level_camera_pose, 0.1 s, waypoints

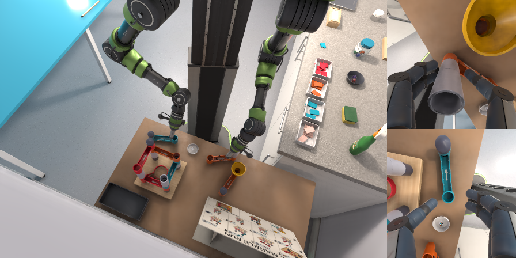R -81 1130 560, -20 98 8, 12 -6 99, 49, tips 0 -34 145, 12 33 147, -12 32 146. L 247 1184 453, 2 100 1, -80 2 -60, 46, tips 0 32 146, 12 -31 147, -12 -31 147. Base. Camera 2065, 2 89 45, 100 -3 0
R480782390480598508512494599049t500500500i500500500m500500500 L562796363502600501420502440046t500500500i500500500m500500500 B500500500

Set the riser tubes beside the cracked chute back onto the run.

R469792390481598508513495599049 L562796363501600500420501440032t500492500i500508500m500506500
